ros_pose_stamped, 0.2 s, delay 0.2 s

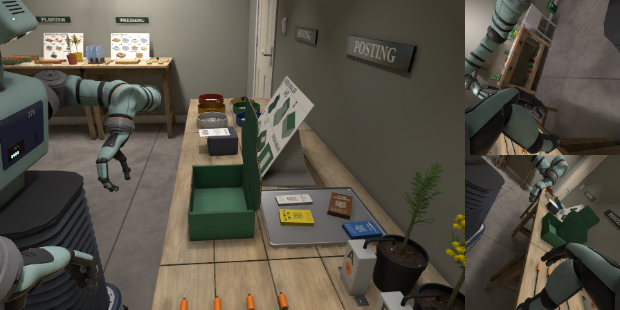R 449 -510 1001, 1 0 -100, 37 93 0, 75, tips 13 -4 104, 18 83 105, 3 83 105. L 404 -134 951, 24 -9 -97, 37 93 0, 39, tips 12 -13 104, 18 -66 105, 4 -65 105. Base. Camera 641 -750 1318, 4 90 -44, 100 -4 1
right_pose: {position: {x: 0.4492, y: -0.5104, z: 1.0009}, orientation: {x: 0.190, y: 0.982, z: -0.001, w: 0.003}}
right_gripper: {position: 0.0752}
right_thumb: {thumb_x: 0.0128, thumb_y: -0.0045, thumb_z: 0.1041}
right_index: {index_x: 0.0178, index_y: 0.0831, index_z: 0.1053}
right_middle: {middle_x: 0.0034, middle_y: 0.0834, middle_z: 0.1052}
left_pose: {position: {x: 0.4037, y: -0.1339, z: 0.9514}, orientation: {x: 0.187, y: 0.974, z: -0.024, w: 0.129}}
left_gripper: {position: 0.0395}
left_thumb: {thumb_x: 0.0124, thumb_y: -0.0135, thumb_z: 0.1040}
left_index: {index_x: 0.0177, index_y: -0.0657, index_z: 0.1052}
left_middle: {middle_x: 0.0035, middle_y: -0.0654, middle_z: 0.1048}
base: {forward: 0.0000, left: 0.0000, turn_left: 0.000}

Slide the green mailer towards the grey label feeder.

right_pose: {position: {x: 0.4484, y: -0.5104, z: 0.9994}, orientation: {x: 0.190, y: 0.982, z: 0.000, w: 0.002}}
right_thumb: {thumb_x: 0.0128, thumb_y: -0.0053, thumb_z: 0.1047}
right_index: {index_x: 0.0178, index_y: 0.0829, index_z: 0.1057}
right_middle: {middle_x: 0.0034, middle_y: 0.0837, middle_z: 0.1052}
left_pose: {position: {x: 0.4032, y: -0.1340, z: 0.9506}, orientation: {x: 0.187, y: 0.974, z: -0.023, w: 0.129}}
left_gripper: {position: 0.0397}
left_thumb: {thumb_x: 0.0124, thumb_y: -0.0133, thumb_z: 0.1040}
left_index: {index_x: 0.0177, index_y: -0.0660, index_z: 0.1052}
left_middle: {middle_x: 0.0035, middle_y: -0.0655, middle_z: 0.1048}
base: {forward: 0.0067, left: -0.0013, turn_left: 0.015}
